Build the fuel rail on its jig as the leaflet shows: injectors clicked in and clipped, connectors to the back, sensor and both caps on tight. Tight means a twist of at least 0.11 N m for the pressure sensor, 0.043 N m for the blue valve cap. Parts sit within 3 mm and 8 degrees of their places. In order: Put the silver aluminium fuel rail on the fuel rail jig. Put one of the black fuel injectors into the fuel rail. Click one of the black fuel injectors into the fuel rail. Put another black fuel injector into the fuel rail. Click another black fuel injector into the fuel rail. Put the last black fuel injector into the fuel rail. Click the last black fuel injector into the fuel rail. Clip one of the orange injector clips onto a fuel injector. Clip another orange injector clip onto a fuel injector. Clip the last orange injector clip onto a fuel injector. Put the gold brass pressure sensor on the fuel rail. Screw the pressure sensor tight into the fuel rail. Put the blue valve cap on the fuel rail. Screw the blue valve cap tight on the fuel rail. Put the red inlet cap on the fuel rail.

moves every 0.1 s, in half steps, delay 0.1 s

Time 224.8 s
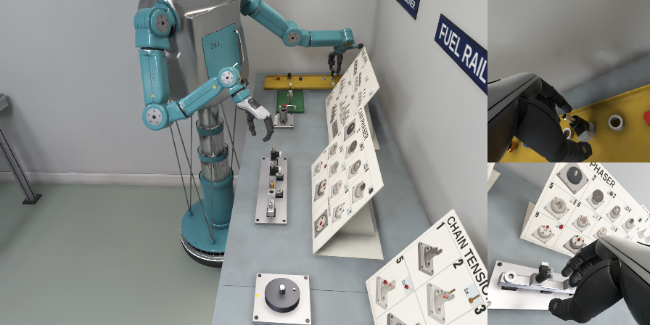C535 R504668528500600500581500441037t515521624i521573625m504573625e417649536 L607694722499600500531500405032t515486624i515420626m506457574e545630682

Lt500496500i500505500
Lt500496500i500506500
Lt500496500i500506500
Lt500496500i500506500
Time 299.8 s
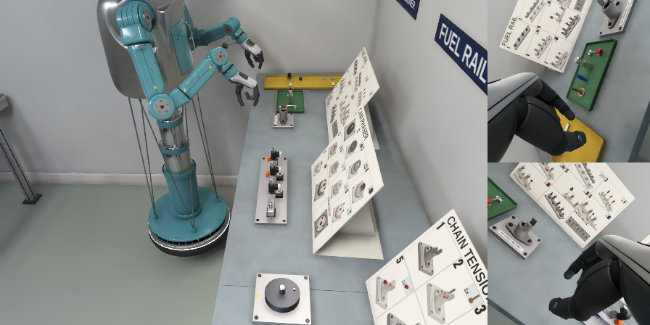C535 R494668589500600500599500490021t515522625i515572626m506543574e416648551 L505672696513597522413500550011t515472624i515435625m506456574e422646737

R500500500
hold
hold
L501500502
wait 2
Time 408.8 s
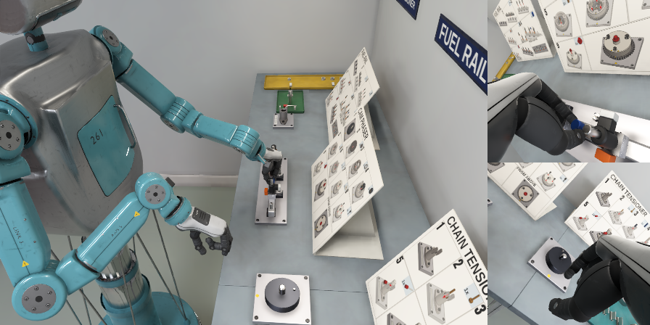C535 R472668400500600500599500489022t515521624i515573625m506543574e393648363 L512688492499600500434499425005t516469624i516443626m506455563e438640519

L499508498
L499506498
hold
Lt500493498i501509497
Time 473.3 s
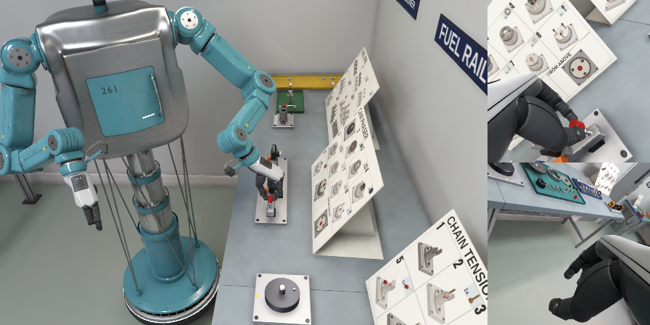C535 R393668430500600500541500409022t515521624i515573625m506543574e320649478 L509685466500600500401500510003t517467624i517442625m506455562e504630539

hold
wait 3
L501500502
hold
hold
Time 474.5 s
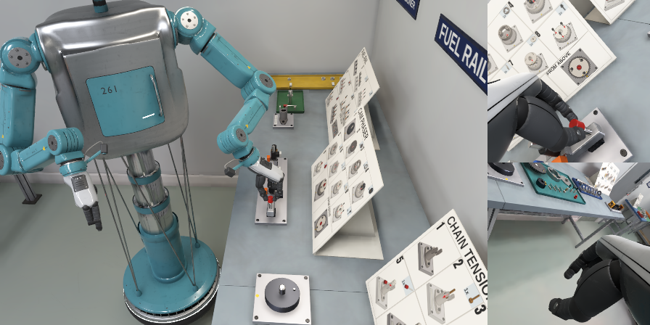C535 R392668430500600500541500409022t515521624i515573625m506543574e320649478 L509686466500600500401500511003t517467624i517442625m506455562e504631540

L500514500
L498514501
hold
hold
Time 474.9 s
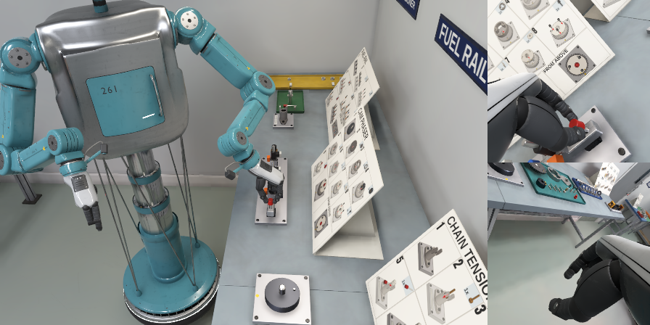C535 R393668430500600500541500409022t515521624i515573625m506543574e320649478 L509689467500600500401500511003t517466624i517442625m506455562e503631540

L500500500
hold
hold
L500506500t503476491i503522491m500500501
L500510500t504471487i504527487
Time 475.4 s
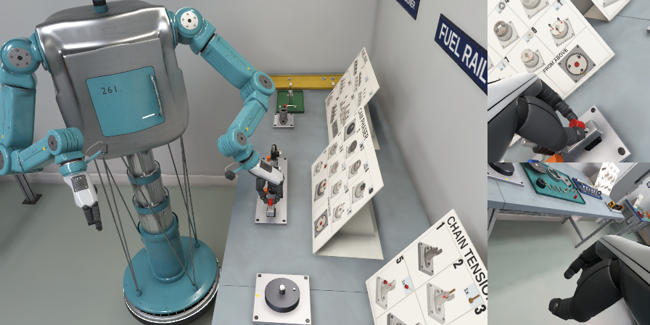C535 R392668430500600500541500409022t515521624i515573625m506543574e320649478 L509689467500600500401500511003t517466624i517442625m506455562e503632540

L500514500i505528487
L500512500t503471487
L500512500i506529486
L501514502
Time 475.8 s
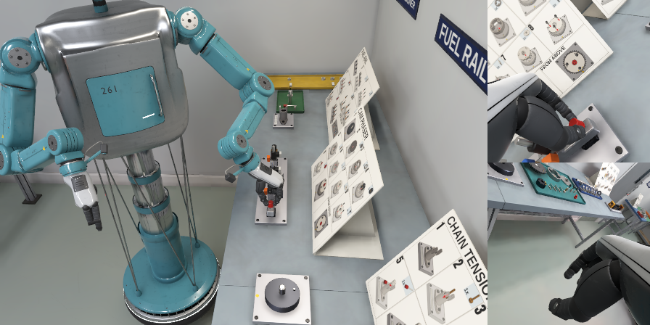C535 R392668430500600500541500409022t515521624i515573625m506543574e320649478 L509691466500600500401500511002t518465624i516441626m506455563e502632540

L501516502
L501518502503500501500
Lt501472488
hold
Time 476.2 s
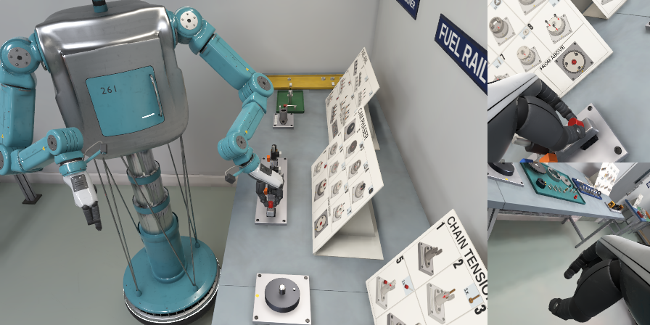C535 R392668430500600500541500409022t515521624i515573625m506543574e320648478 L509692466500600500401500511002t518465624i516442625m506455563e502632540

hold
L501518502
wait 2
L500510500t500478491i504523490
L500502500t500492498i501508498
L500502500t500501500i499500500
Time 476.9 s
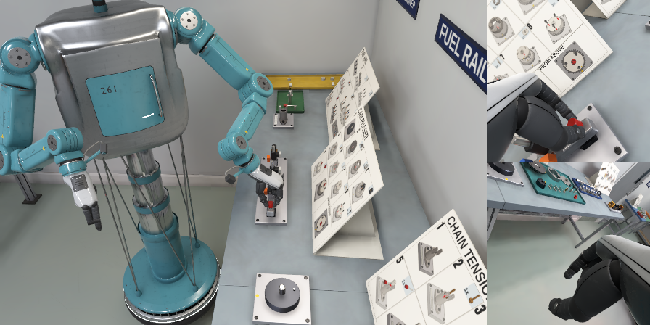C535 R392668430500600500541500409022t515521624i515573625m506543574e320649478 L509692466500600500401500511002t518465624i517441626m506455563e502633539

Lt500501500i499499500
Lt500501500i499498500
Lt501501500i500498500
Lt500505499i499494499m500501501
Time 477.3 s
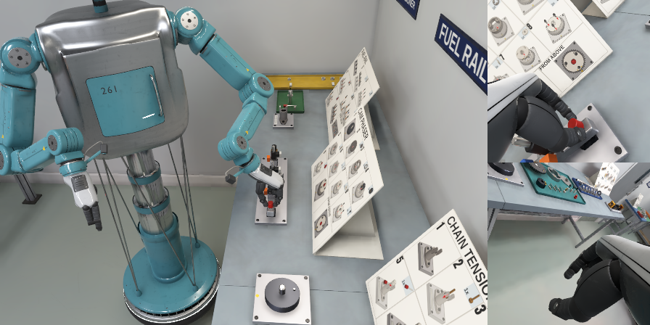C535 R392668430500600500541500409022t515521624i515573625m506543574e320649478 L509692466500600501401500511006t517468624i516439626m506455563e502633539

Lt499510499i500491499m500500502
Lt498508500m500501504
Lt498504500i500496500m500501508
hold
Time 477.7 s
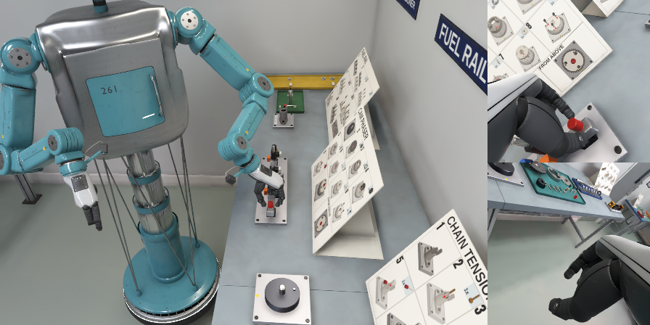C535 R392668430500600500541500409022t515521624i515573625m506543574e320649478 L509692466500600501401500511018t517476624i515431625m506456566e502633539

Lt499499500m500499504
Lm500500502
Lm500500502
Lm500500502
Lm500500502
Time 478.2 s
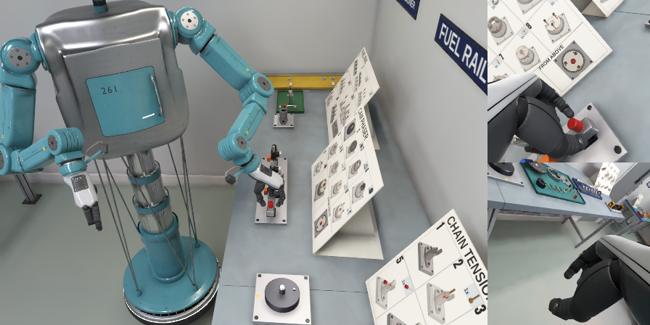C535 R392668430500600500541500409022t515521624i515573625m506543574e320649478 L509692466500600501401500511017t515476624i515430625m506456573e502633539

hold
L500494500t500504500i500496500
L500468500t500510500i500491500
L500440500500498500500i500491500e518480498
L495420504500496500500e523474498
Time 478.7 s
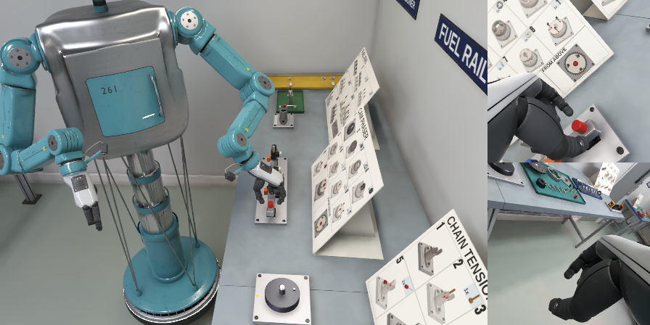C535 R392668430500600500541500409022t515521624i515573625m506543574e320649478 L509686466500600500401500511028t515483624i515423625m506456574e504631539

L489414512500494500500
L478414523500490500500
L469418532500488500500e523468492
L463436532500486500500e547424477
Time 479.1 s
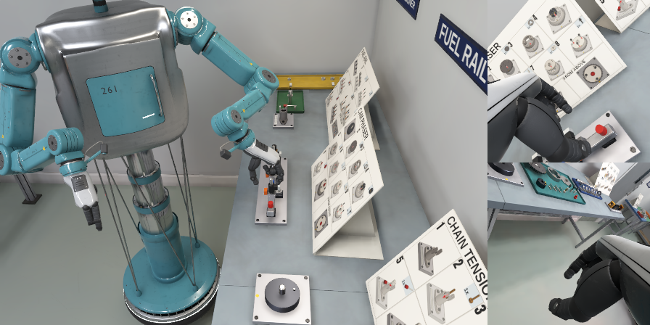C535 R392668430500600500541500409022t515521624i515573625m506543574e320649478 L505668470500600499400500504032t515485624i515421625m506456574e508626539

L465454534503486501500e554394468
L470464536503484501500e544392468
L466458542503482501500e532394465
L457446551503478501500e521386458
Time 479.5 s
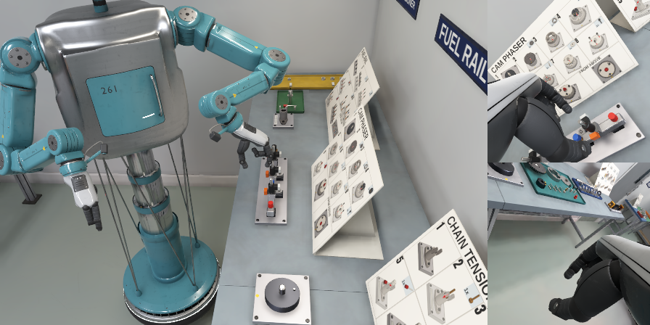C535 R393668430500600500541500409022t515521624i515573625m506543574e320649478 L498659478500600499400500494032t515486624i515421625m506456574e517604533

L452442555503476501500e511388458
L455446552503478501500e500406464
L464456542503482501500e498432475
L474470528503486501500e496458482
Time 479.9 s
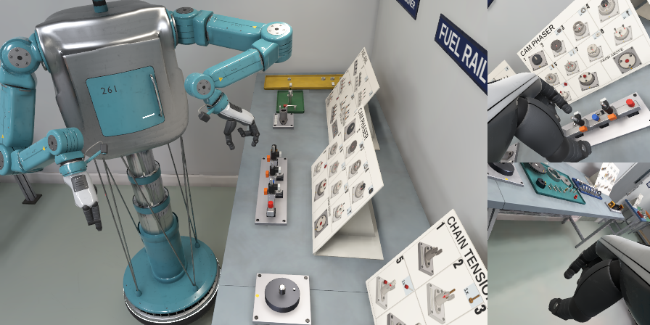C535 R392668430500600500541500409022t515521624i515573625m506543574e320649478 L488647488501600499402500480032t515486624i515421625m506456574e518585526

L485484516e496476489
L494494506503496501500
hold
hold
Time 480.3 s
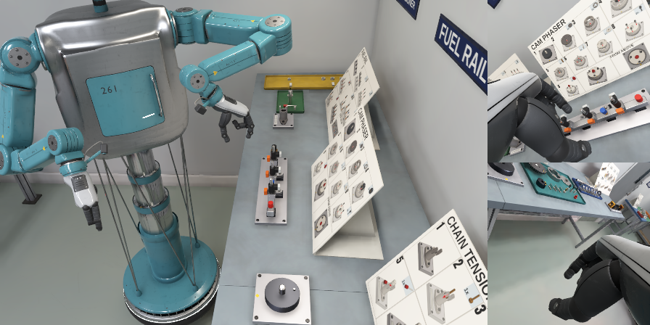C535 R392668430500600500541500409022t515521624i515573625m506543574e320648479 L487645490500600500403500476032t515486624i515421625m506456574e518582525

hold
hold
hold
hold
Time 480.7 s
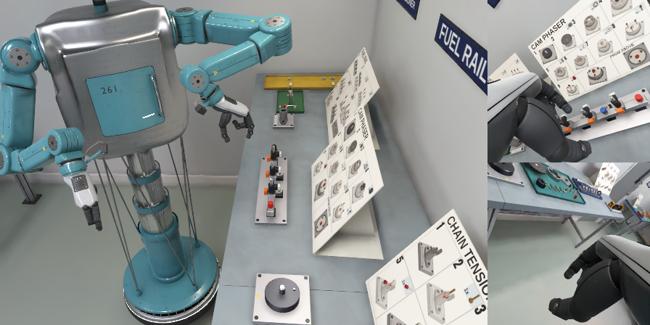C535 R392668430500600500541500409022t515521624i515573625m506543574e320648479 L487645490500600500403500476032t515486624i515421625m506456574e518582525

hold
hold
hold
hold
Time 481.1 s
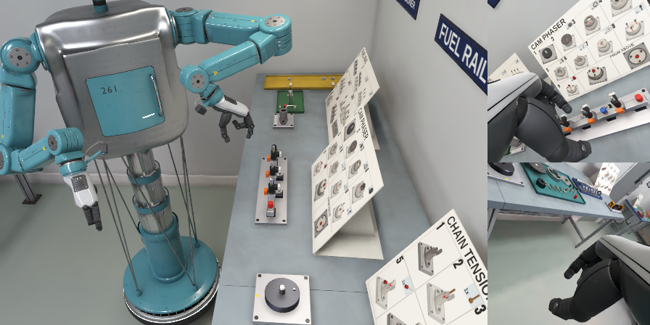C535 R392668430500600500541500409022t515521624i515573625m506543574e320648479 L487645490500600500403500476032t515486624i515421625m506456574e518582524

done
